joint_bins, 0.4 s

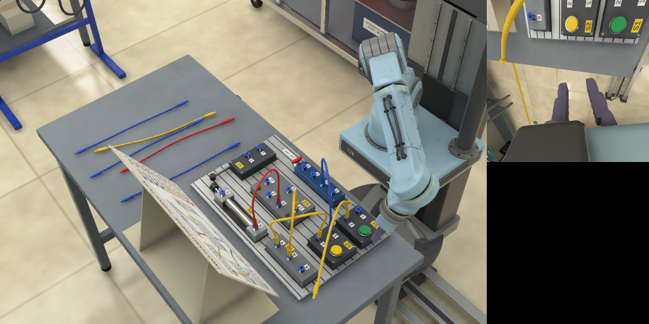R joints -22 34 36 85 -64 84 119, 499 349 190, 25 -18 -95, -94 -27 -20, 26. Torso joints 456. Base. Camera 1201 881 1398, -37 -56 -74, -80 60 -5

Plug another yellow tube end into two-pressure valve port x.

124 132 122 119 121 106 181 92 128 128 128 128
